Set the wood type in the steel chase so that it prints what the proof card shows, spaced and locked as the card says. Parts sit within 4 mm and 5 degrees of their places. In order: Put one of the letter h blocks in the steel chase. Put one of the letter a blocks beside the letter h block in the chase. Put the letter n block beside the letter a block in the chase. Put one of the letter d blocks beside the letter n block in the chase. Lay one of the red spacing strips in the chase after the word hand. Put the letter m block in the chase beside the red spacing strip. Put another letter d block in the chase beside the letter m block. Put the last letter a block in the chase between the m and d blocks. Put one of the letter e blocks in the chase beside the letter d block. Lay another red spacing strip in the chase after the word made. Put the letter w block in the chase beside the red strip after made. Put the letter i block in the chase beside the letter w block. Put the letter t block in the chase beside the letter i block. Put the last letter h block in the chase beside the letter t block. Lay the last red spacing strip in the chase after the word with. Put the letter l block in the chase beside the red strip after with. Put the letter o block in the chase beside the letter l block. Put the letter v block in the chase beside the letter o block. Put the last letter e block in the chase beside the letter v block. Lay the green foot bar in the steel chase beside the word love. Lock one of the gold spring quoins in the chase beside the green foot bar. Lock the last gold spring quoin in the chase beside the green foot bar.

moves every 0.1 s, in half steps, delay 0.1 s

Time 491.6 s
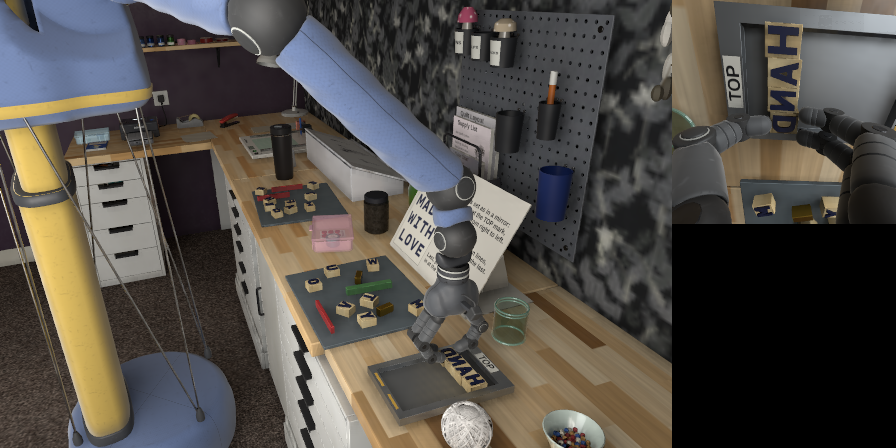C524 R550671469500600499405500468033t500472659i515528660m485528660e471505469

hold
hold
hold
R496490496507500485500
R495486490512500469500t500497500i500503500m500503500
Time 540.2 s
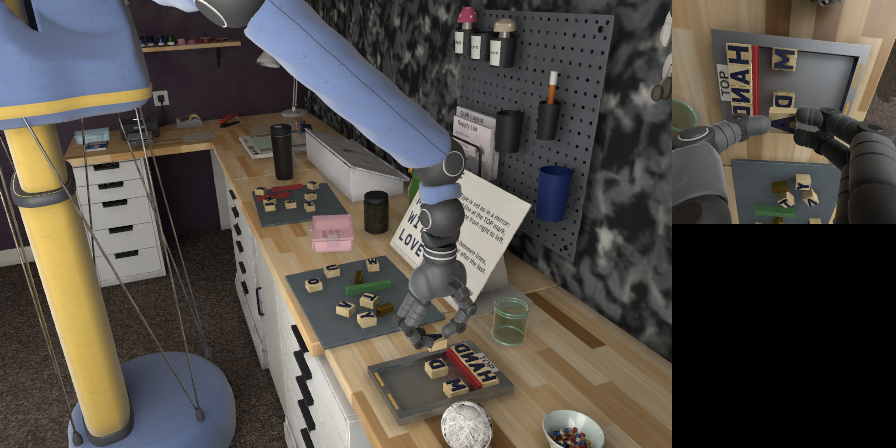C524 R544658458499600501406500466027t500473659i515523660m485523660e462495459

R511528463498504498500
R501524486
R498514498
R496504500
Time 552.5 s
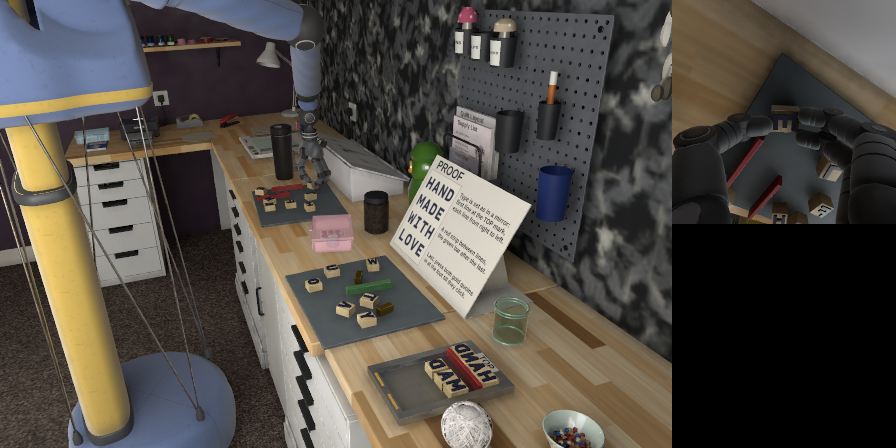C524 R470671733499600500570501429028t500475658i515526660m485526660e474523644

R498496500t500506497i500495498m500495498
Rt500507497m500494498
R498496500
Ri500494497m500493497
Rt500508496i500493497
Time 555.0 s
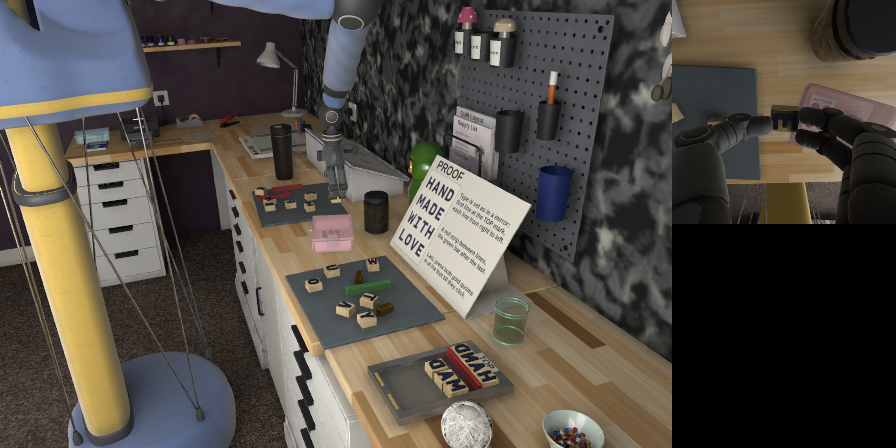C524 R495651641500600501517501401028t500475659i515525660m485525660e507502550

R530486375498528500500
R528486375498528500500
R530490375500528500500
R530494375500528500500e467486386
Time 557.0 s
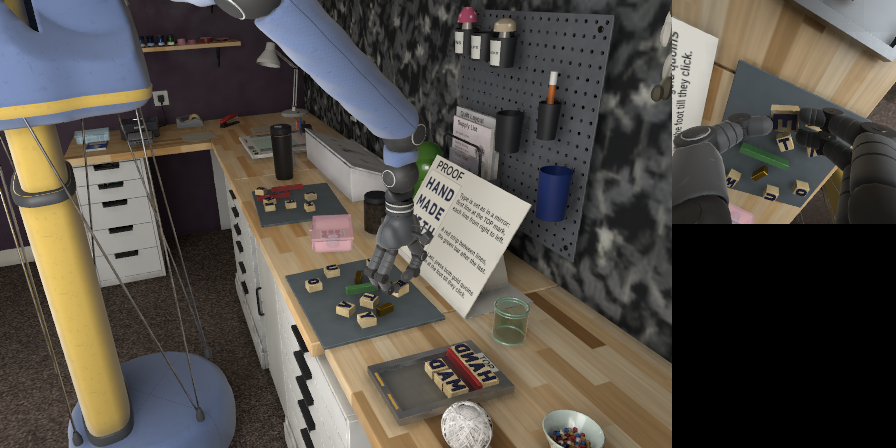C524 R531654502500600500420500440028t500475659i515525660m485525660e463491459

R529510377498528498500
R527514382498528498500
R523528406500524498500
R515542435500520498500
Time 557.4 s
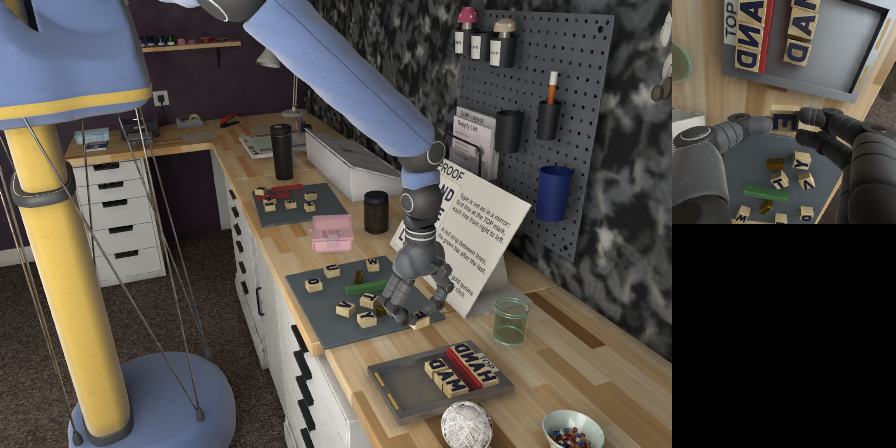C524 R537658476500600500409500458028t500475659i515525660m485525660e462493458

R505540467498516500500
R499528492498510498500
R496514500498504498500
R496504500
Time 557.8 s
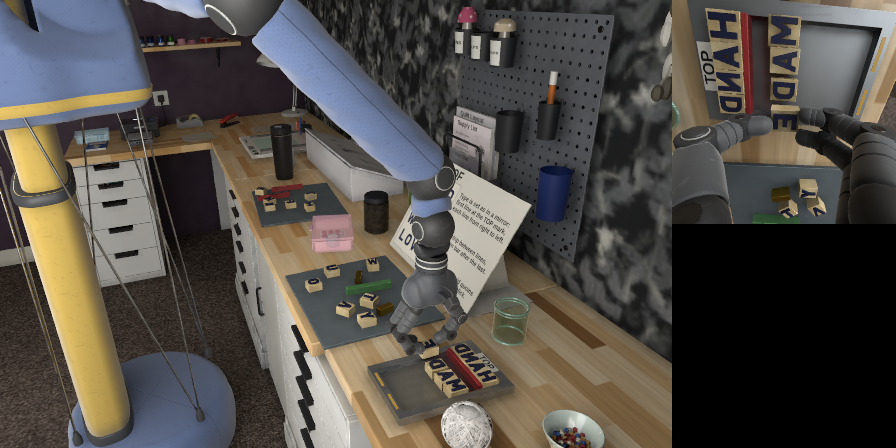C524 R539666469500600500405500468028t500475659i515525660m485525660e464498461

hold
hold
hold
hold
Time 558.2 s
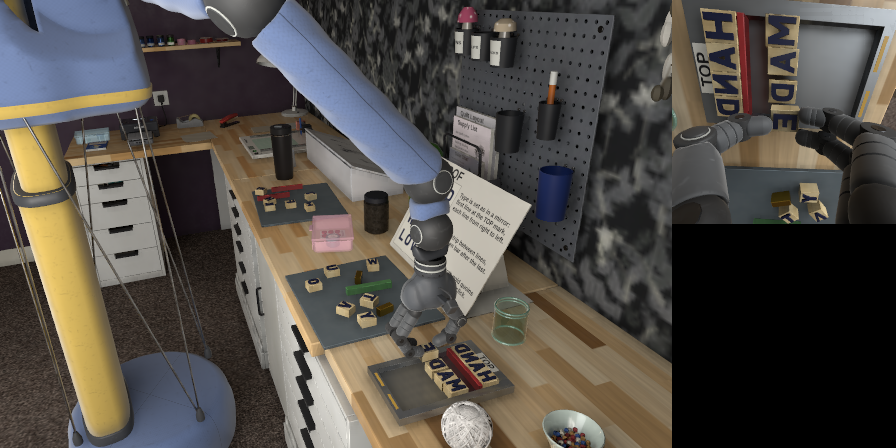C524 R539667469500600500405500467028t500475659i515525660m485525660e464498461

hold
R498494504
hold
Rt500509496i500494498m500492496
hold
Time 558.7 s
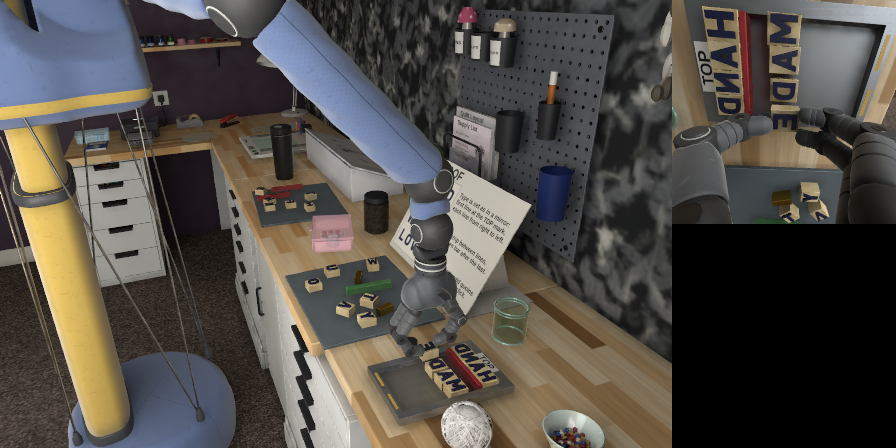C524 R539667469500600500405500467028t500475659i515525660m485525660e464498461

hold
hold
R496494498500502500500
R498496496
R500500494
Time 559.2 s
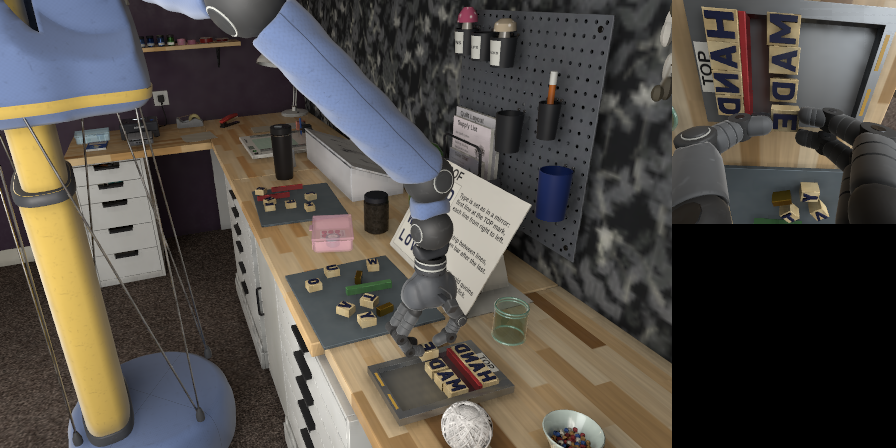C524 R539667469500600500405500468028t500475659i515525660m485525660e464498461

R501502490
R503502484
R501504490
R500508496
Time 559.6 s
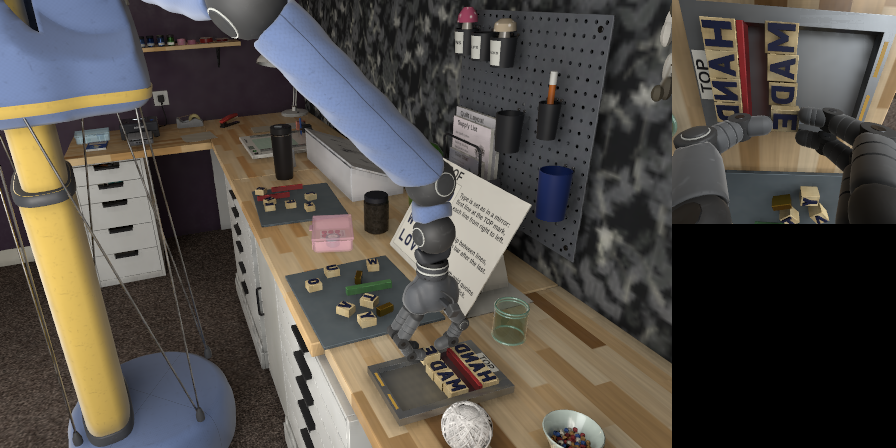C524 R540668467500600500405500468028t500475659i515525660m485526660e465499462

R500506498
R498502498
hold
hold
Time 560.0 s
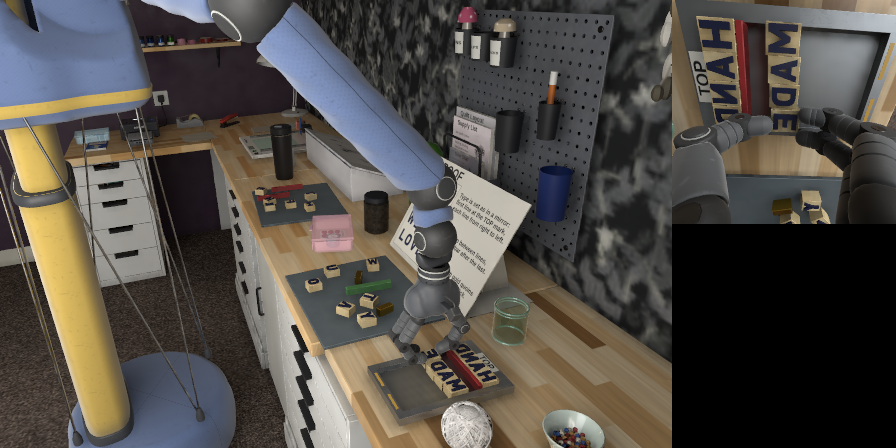C524 R540669467500600500405500468028t500475659i515525660m485525660e466500463

R498502498
R496506500t500507497i500495499m500494498e518510519
Rt500502499i500498499m500498499e513508515
Rt500499500i500501500m500501500
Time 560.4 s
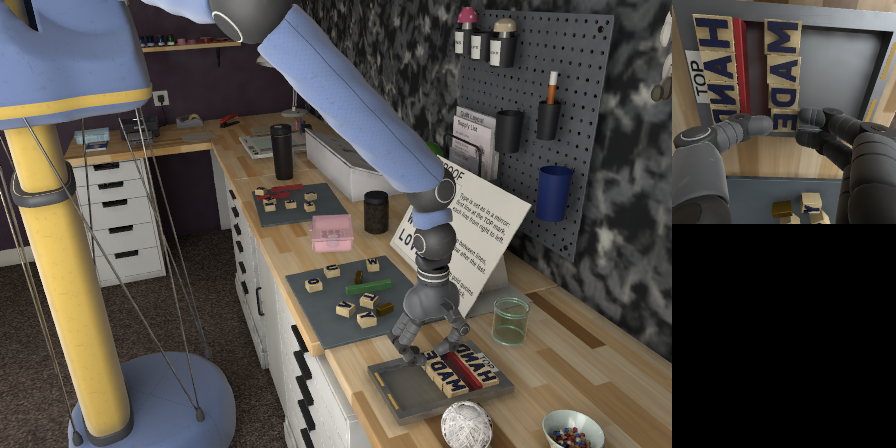C524 R540671467500600500405500468028t500475659i515525660m485525660e467500463

Rt500497500i500502500m500502500
Rt500496500i500504500m500504500
Rt500496500i500503500m500502500
Rm500501500
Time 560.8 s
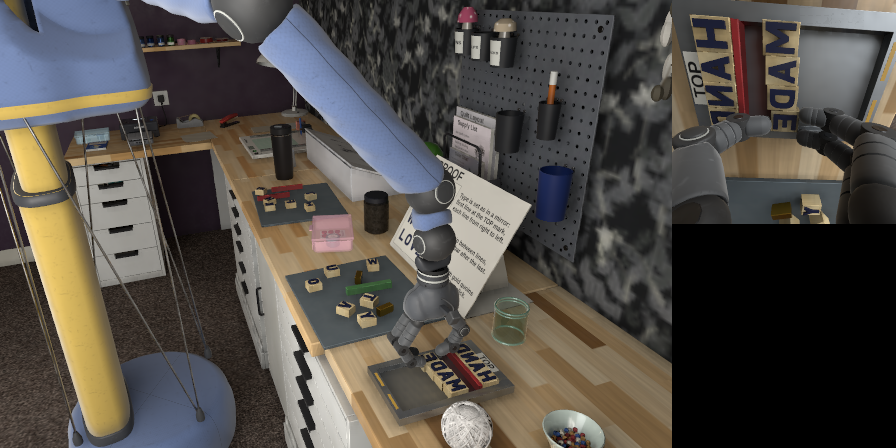C524 R540671466500600500405500468032t500473659i515527660m485527660e466500463

hold
hold
hold
R496492494507498483500
R495488486512498469500t500496500i500503500m500504500
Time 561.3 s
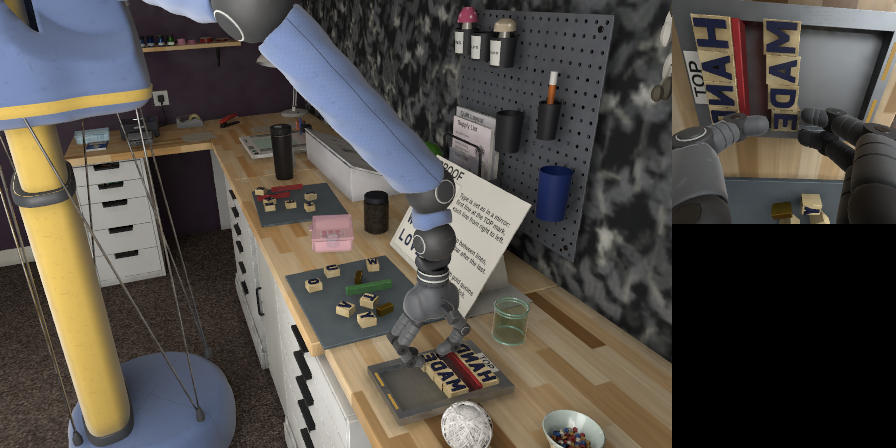C524 R540671467502600501405502468035t500470659i515529660m485528660e464499460

R496482480511500465500t500491504i500510506m500510506
R505482488511500467500
R514494495508500479500
R518508499i500502501
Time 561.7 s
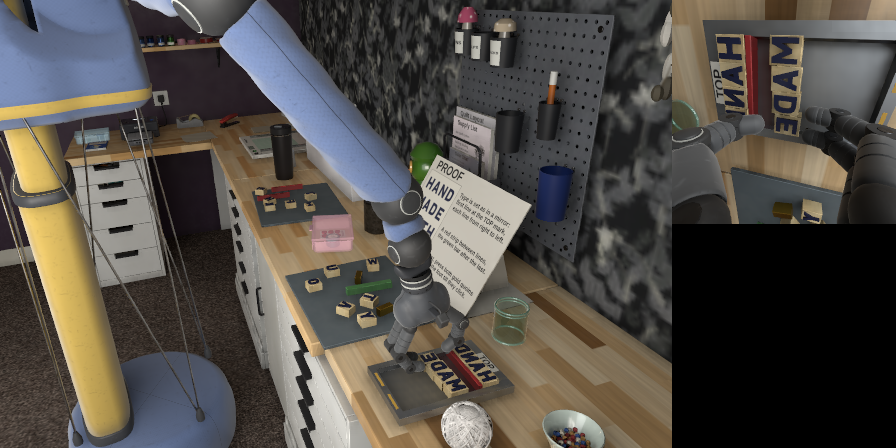C524 R541668464523597507408524468050t500463662i515536665m485536665e454496452

R533508511t500499501
R541502515500502498500
R531496514
R513492507t500499501
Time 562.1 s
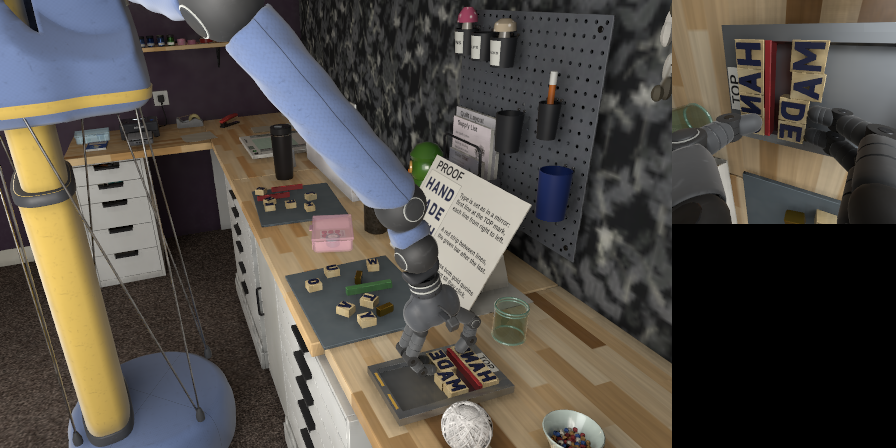C524 R550671466526596509409527469054t500461663i515538666m485538666e458499456

R504492502
hold
R498496502
hold
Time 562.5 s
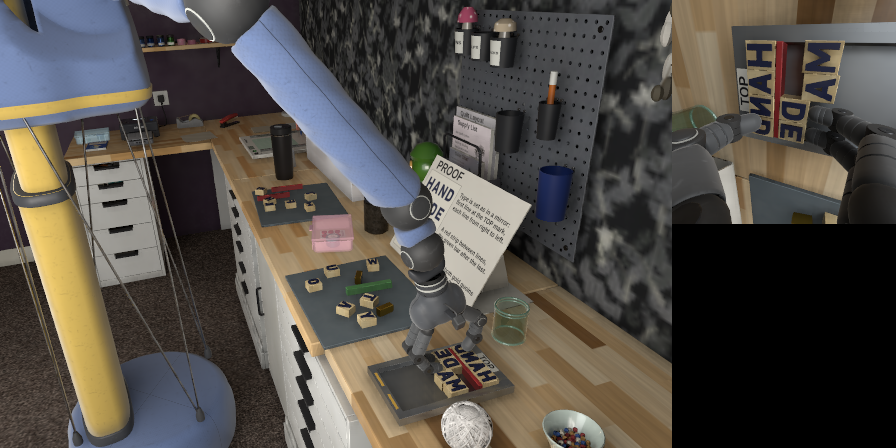C524 R551670466526596509409528469055t500460664i515539666m485538666e459499456

hold
R494494498
R488490497
R490476497
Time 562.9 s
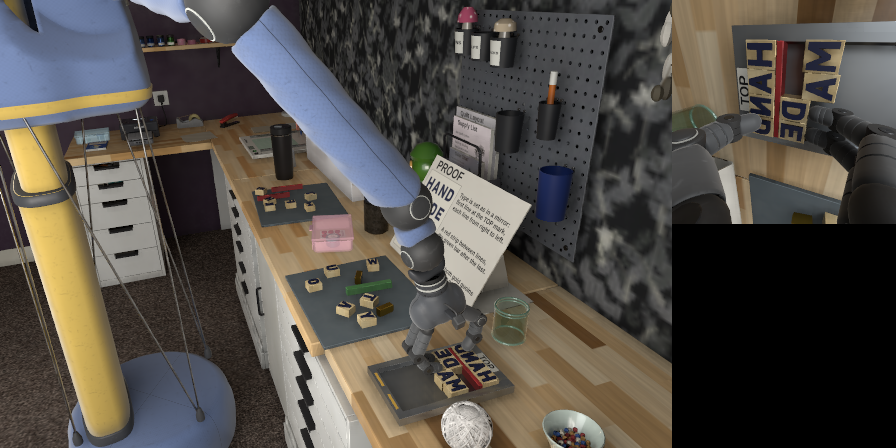C524 R550670466526596509409528469056t500460664i515539666m485539666e458499455

R492460503
R486448523
R474444548t500502498i500496494m500496494
R462456581500504502500t500512494i500488494m500488494
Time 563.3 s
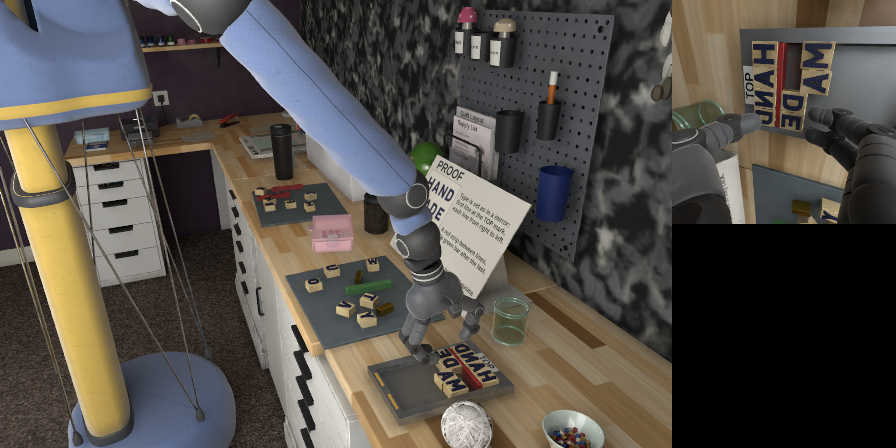C524 R548661469527596508409528469055t500460664i515539666m485538666e452493450

R454472604500508502500i500488495m500488495e502490500
R451484614500514504500i500490498m500490498
R451488616498520504500i500488500m500488500
R447490618498522504500t500502500i500495500m500495500
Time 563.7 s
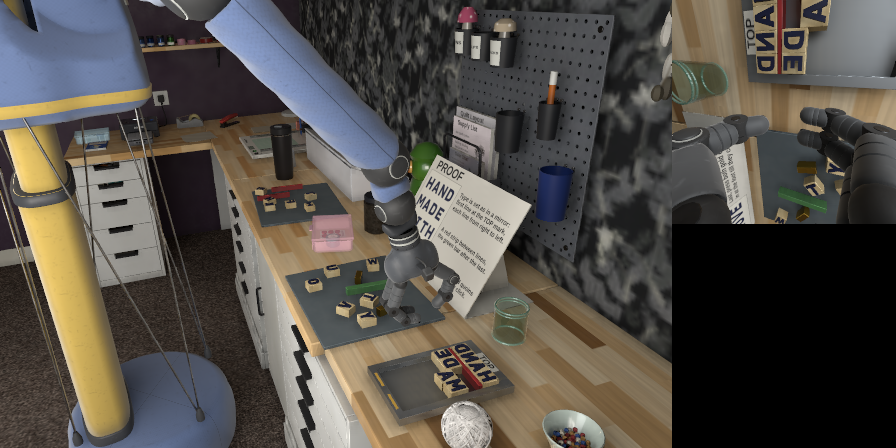C524 R538656492526596506406526477031t500472658i515526660m485525660e452491450

R445486621500522504500t500504500i500495500m500495500
R445486621500522506500t500505501i500496500m500496500e539508531
R447486616500522506500t500504500
R451486616500522504500t500504500
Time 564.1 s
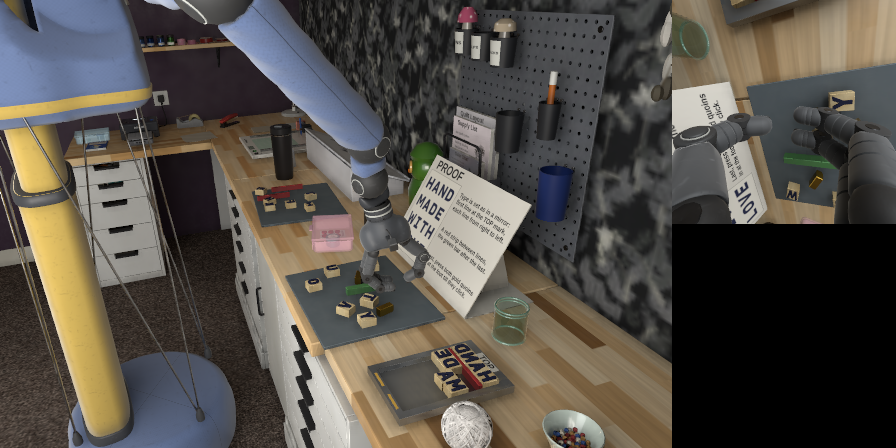C524 R527654518524597501403524494020t500476659i515519660m485519660e459493455

R451488612498524506500t500505500
R449486612498522506500t500500499i500499499m500499499e556518556
R447484616500522504500t500502498i500497498m500497498e559518564
R445486617500522504500t500502500i500500499m500501500e559520568
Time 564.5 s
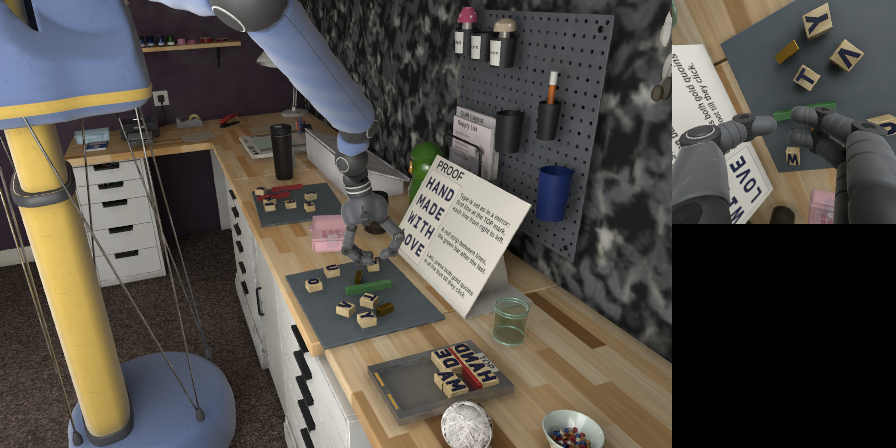C524 R516651543521598497403521511015t500479658i515517660m485517660e470497467

R443486615500522506500i500501501m500501501
R445488617500522506500
R447490618500522504500i500501501
R447490620500524504500e562528605
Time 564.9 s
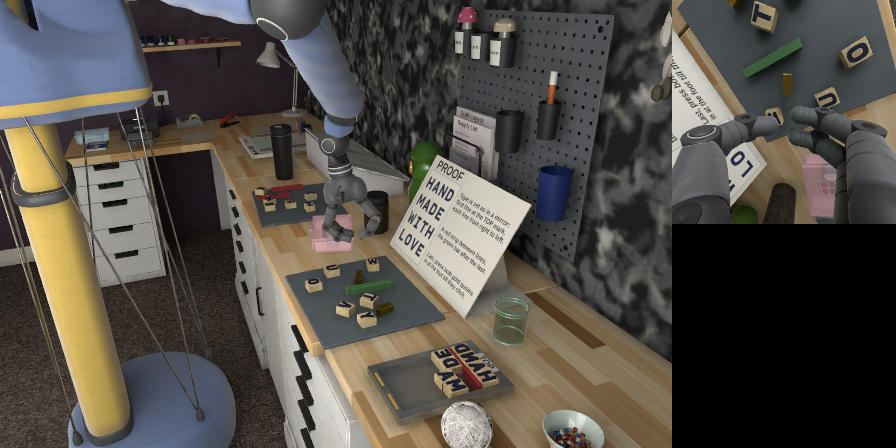C524 R505649565518598495405518525013t500481659i515517660m485517660e480502480

R445492619500524506500e559526610
R447492618500522506500e551530610
R449494616500522504500e545530611
R449500618502522504500e537534615
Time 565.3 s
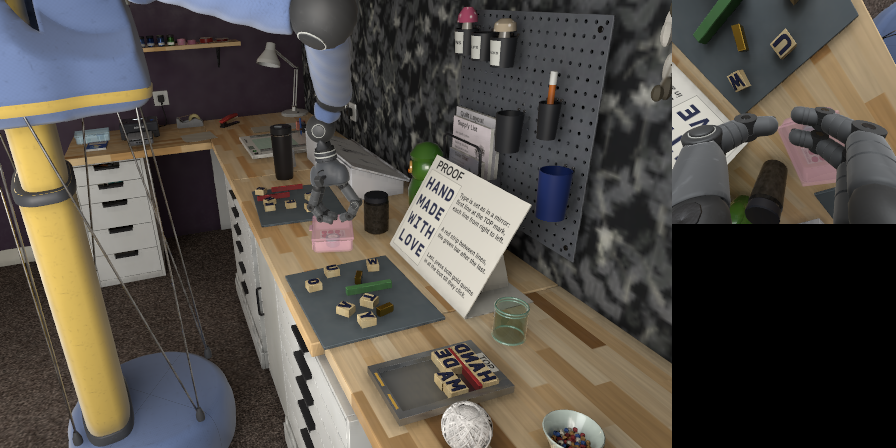C524 R493648595513599494411515544013t500482659i515517660m485517660e495510510

R447504618502522504500e529538618
R445506617500524504500e523542613
R447508614502524504500e517536611
R447508614502522504500
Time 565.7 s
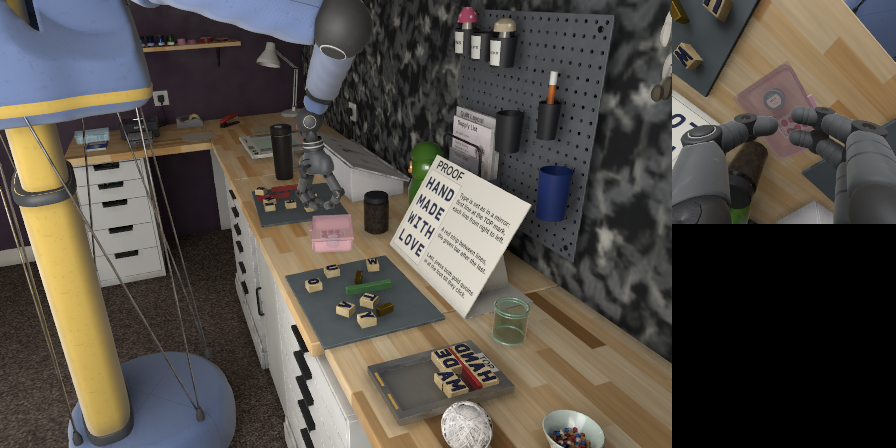C524 R482649621509599493420511559013t500482659i515517660m485517660e501518537

R445508613502522502500e505532616
R443510613502522502500e508508624
R445510613504522502500e501504622
R447508614504522502500e490520609
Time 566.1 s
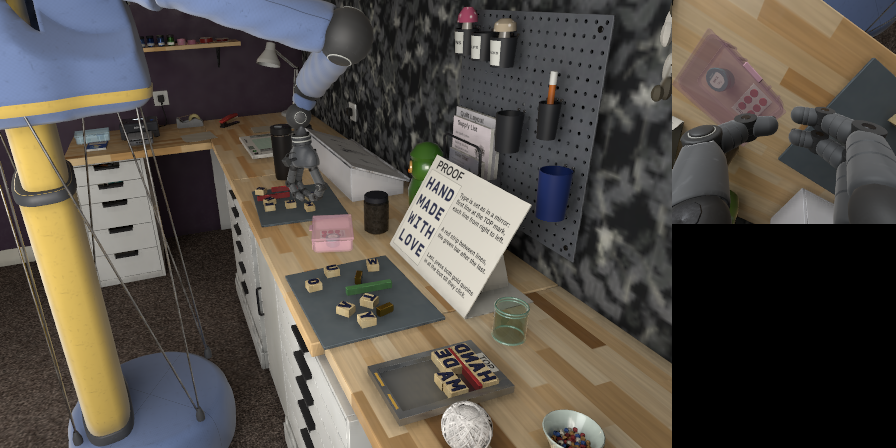C524 R471652643506600493430509571013t500482659i515517660m485517660e502522558

R447508612504522504500e484526604
R447508614504522504500e485502616
R449510614504522502500e479502616
R449510616504522502500e470520603
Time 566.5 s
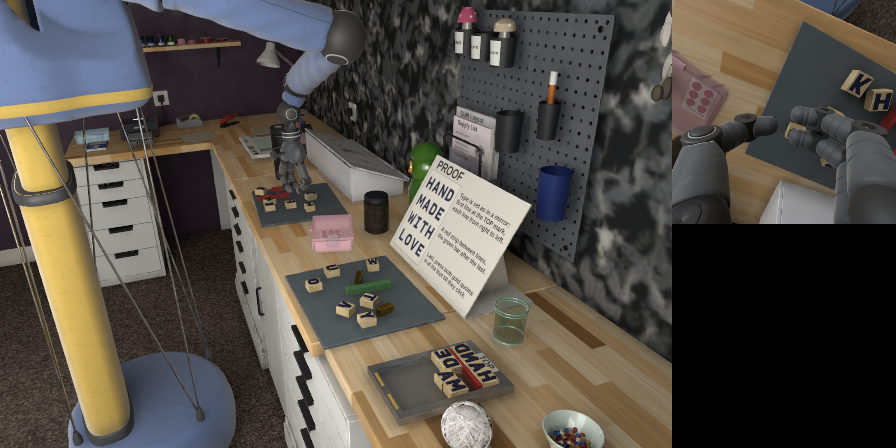C524 R459654672503600495445506583013t500482659i515517660m485517660e498524591

R447512612504522502500e463534591
R449512612504522502500e457534590
R448516610506522502500e454534584
R455524592506520500500
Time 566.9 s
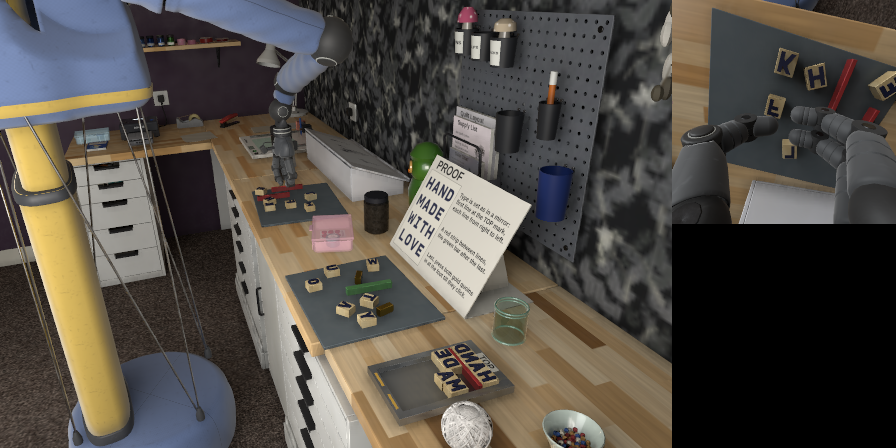C524 R447658697500600497460503592013t500482659i515517660m485517660e489532612

R465530569504516500500
R479530538504512500500
R491526515
R498516500502502500500
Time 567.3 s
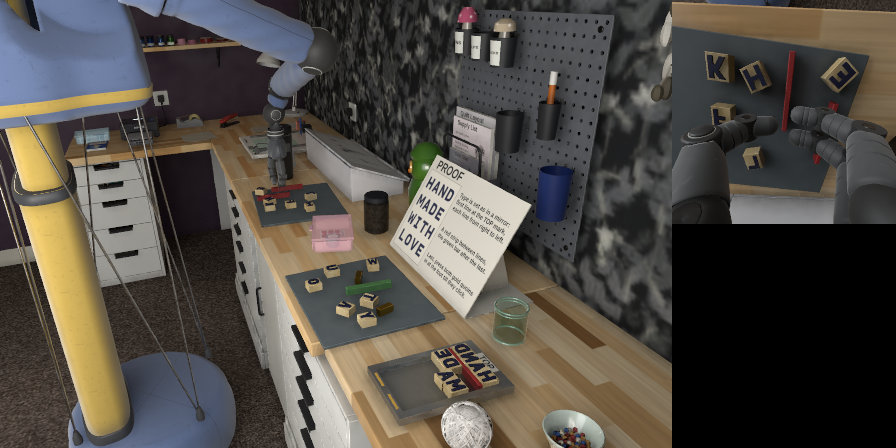C524 R441664710500600498471501596013t500482659i515517660m485517660e483537620

R498506498
hold
hold
hold
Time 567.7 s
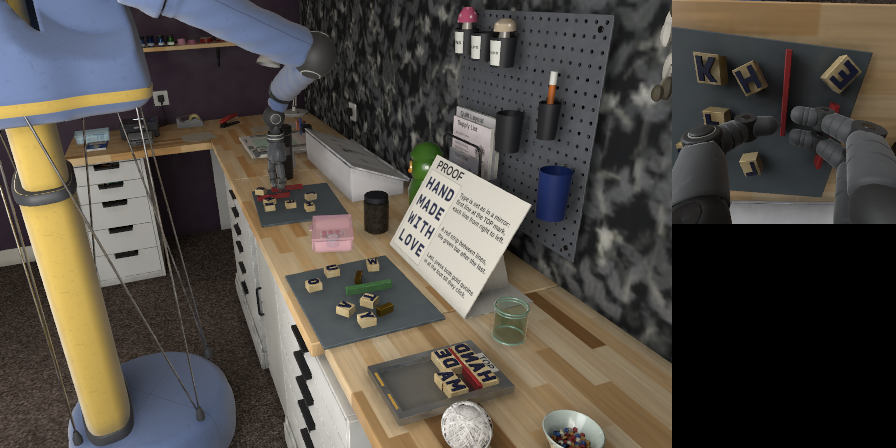C524 R441666710500600499471501596013t500482659i515517660m485517660e482539619

hold
hold
R498498498
hold
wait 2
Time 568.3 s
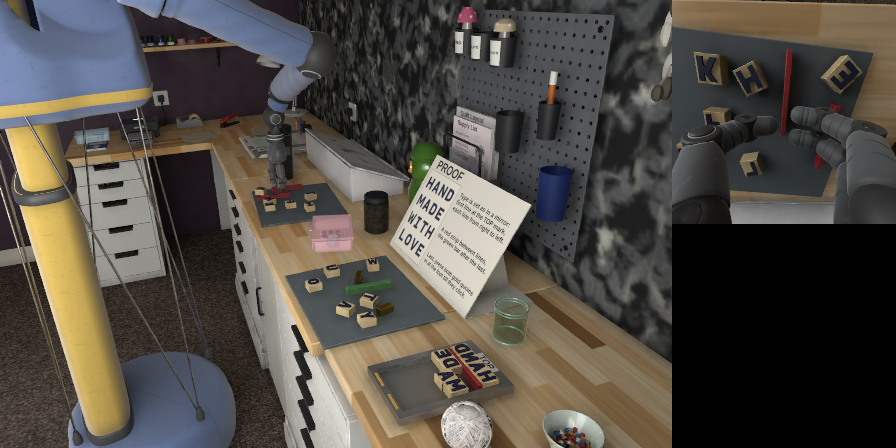C524 R441666710500600499471500596013t500482659i515517660m485517660e482539619

R500512500500502498500
R502522500
R500522500500502500500
R496518502
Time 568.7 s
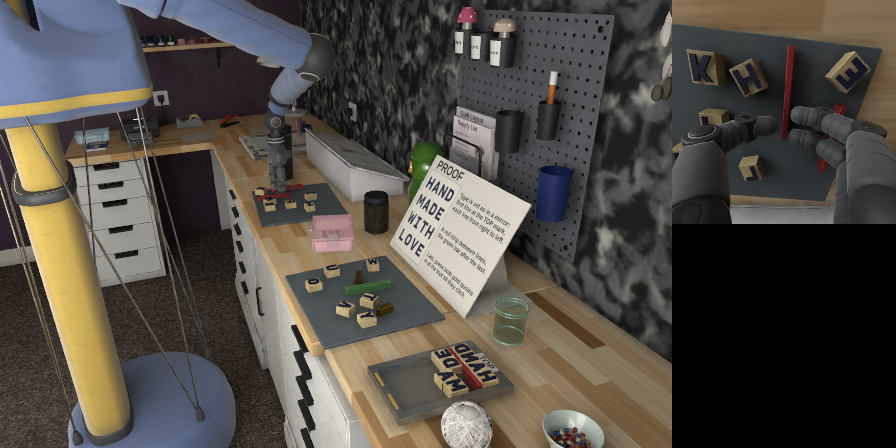C524 R442670709500600499473501596013t500482659i515517660m485517660e481541619

R496512502
R498504500
hold
Rt500504500i500495500m500495500
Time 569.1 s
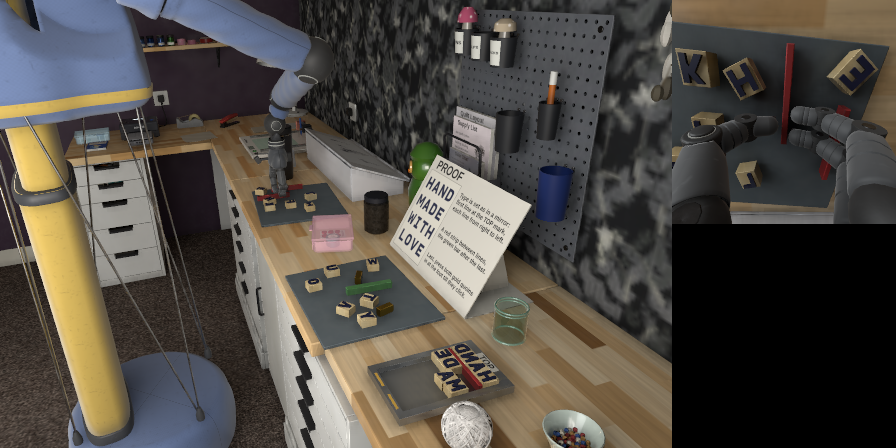C524 R442672710500600499473501596013t500482659i515517660m485517660e481542619

Rt500505500
R498498502t500505500i500495500m500494500
Rt500504500i500495500m500494500
Rt500504500i500495500m500494500
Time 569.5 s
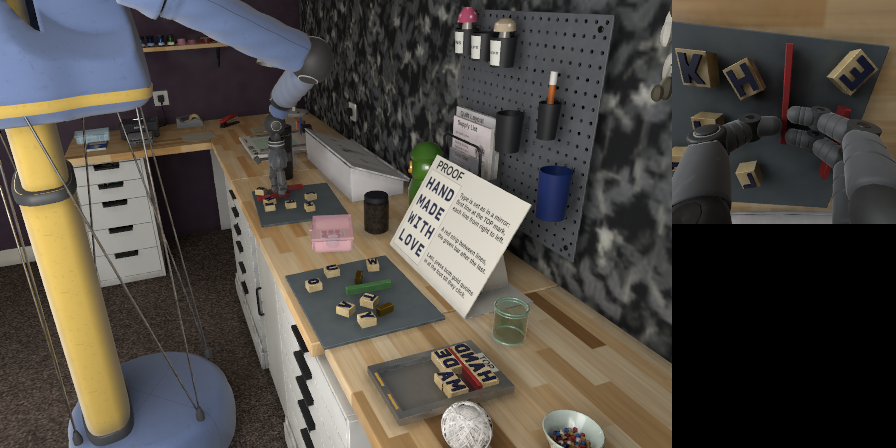C524 R442672710500600499473501596001t500487659i515512660m485511661e480542619

Rt500501500i500495500m500499500
Rt500502497i500498498m500497497
Rt500506495i500496496m500495496
Rt500508494i500495496m500494496
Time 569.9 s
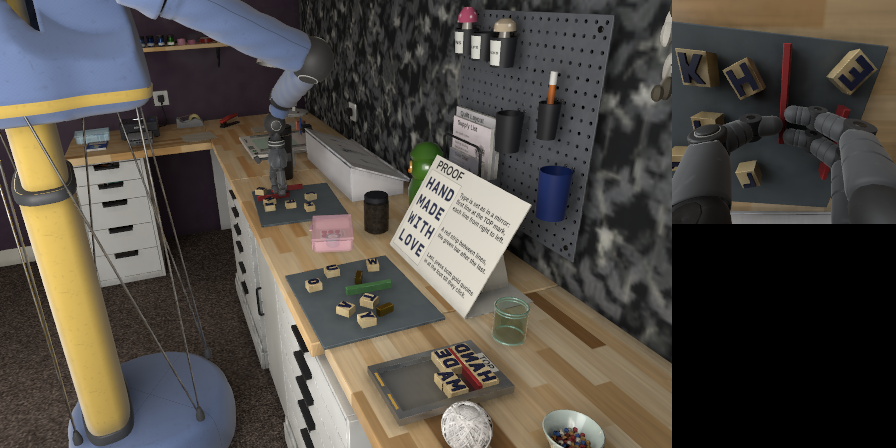C524 R442672710500600499473501596001t500486659i515510660m485510660e480542619

hold
Rt500509495i500494497m500493497
hold
hold
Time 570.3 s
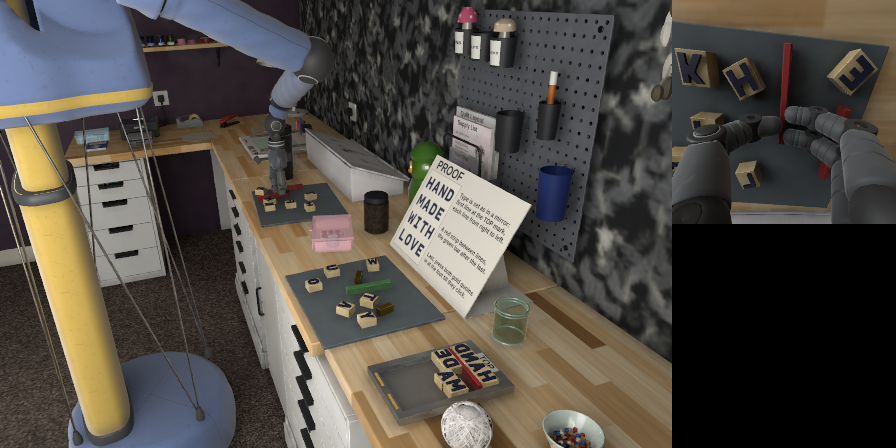C524 R442672710500600499473501596001t500487659i515510660m485510660e480542619

R498480500
R498462496e514476495
R506448477e526468478
R516444451e538468453
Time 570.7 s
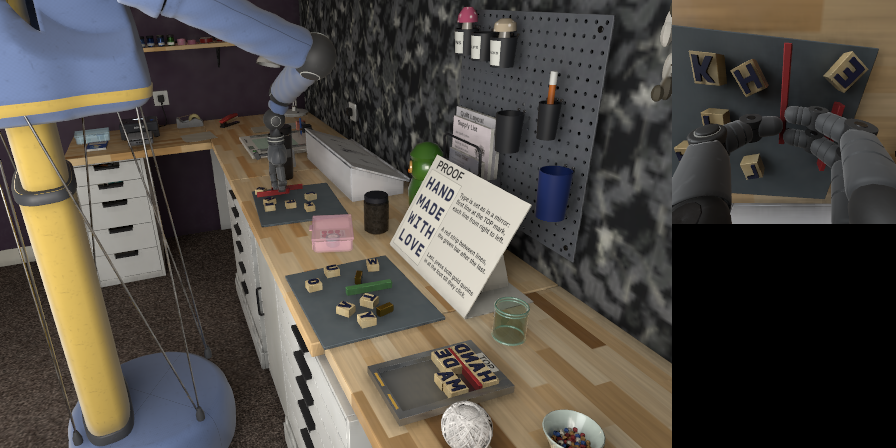C524 R442665708500600500473500596001t500487659i515510660m485510661e484538617

R530450419500498500500e548468424
R542460396500494500500e553468402
R547472388498488500500e548470392
R545480384498484502500e540472393
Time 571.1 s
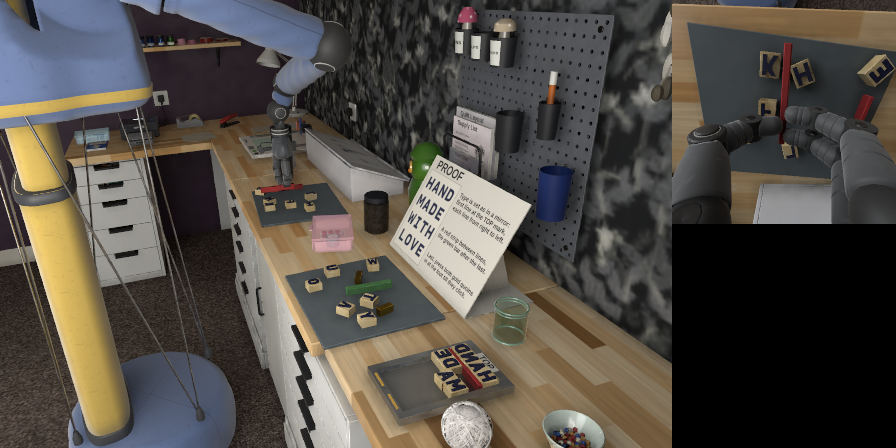C524 R450657690501600501470500595001t500487659i515510660m485510661e492532602

R543482384498484502500e537468385
R541482384498484500500e531470383
R541484382498484500500e523470382
R543486382498482500500e517470380
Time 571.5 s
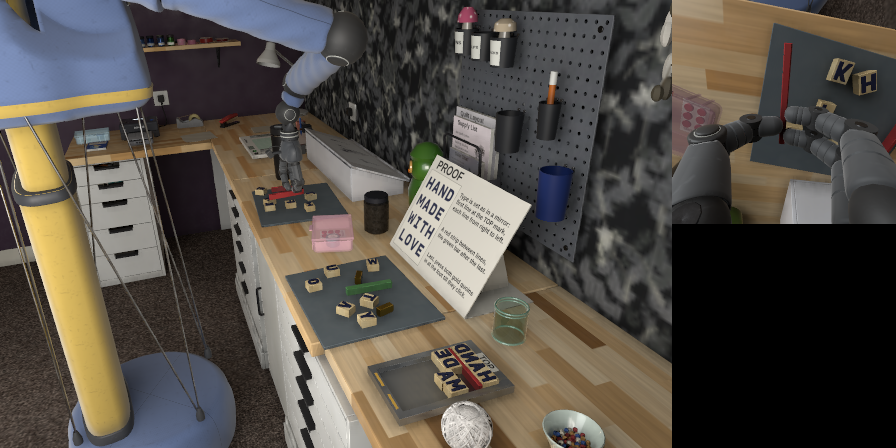C524 R460653664501600500458500591001t500487659i515510660m485510661e500525577

R547484386498482500500e513466379
R547486388498484500500e507466379
R545486388498484502500e499466380
R545486386500484502500e491464378
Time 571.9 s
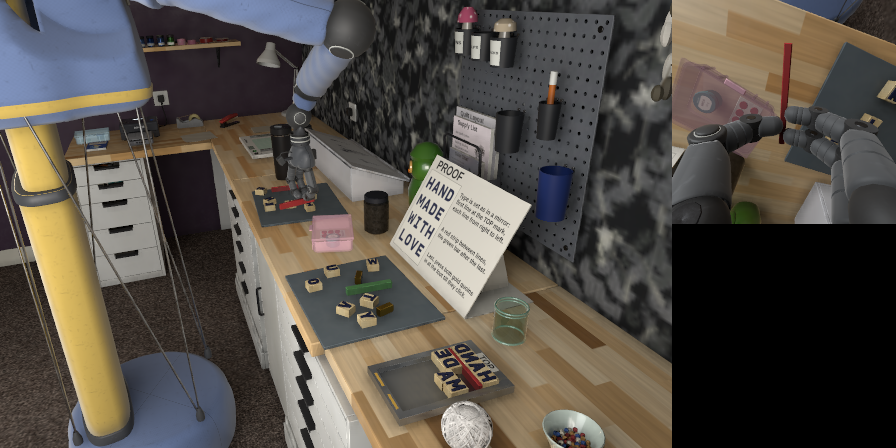C524 R472650635500600500445500583001t500487659i515510660m485510661e503516543

R543488384500484500500e484464375
R541490378498484500500e478466373
R543492382498484500500e473468380
R543492384500484500500e465468382
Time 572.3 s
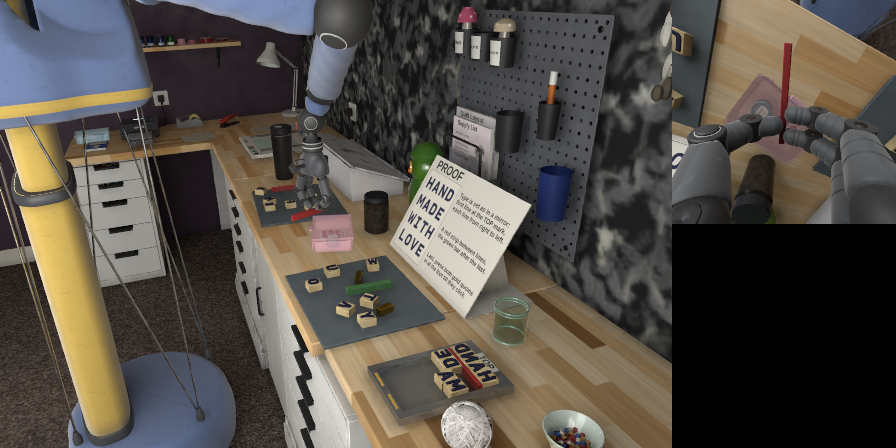C524 R480648612500600500436500577001t500487659i515510660m485510661e500510523

R545496382500484500500e459468385
R545500380498484500500e455472391
R543504380498484500500e452474395
R543504382500484498500e448474402
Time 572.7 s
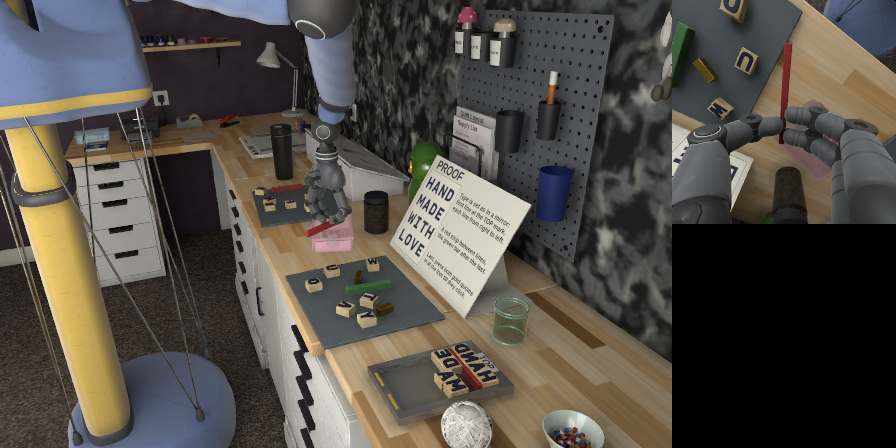C524 R492649582499600500426500567001t500487659i515510660m485510661e489501492

R543502384500484498500e447476410
R541502386500484498500e448478420
R541504382500484500500e448480428
R543506382500484500500e449482434
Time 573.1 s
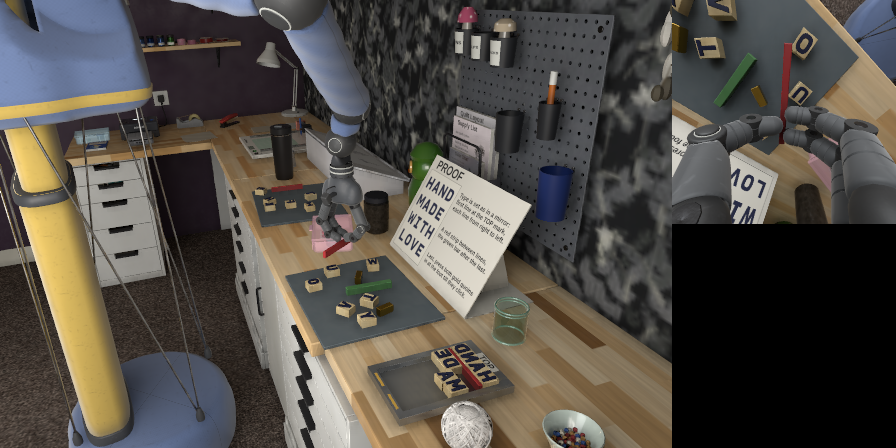C524 R500650559500600500419500558001t500487659i515510660m485510661e480497478

R543506382498484498500e453484443
R543506384498484498500e458484451
R545506382500484500500
R547506382500484498500
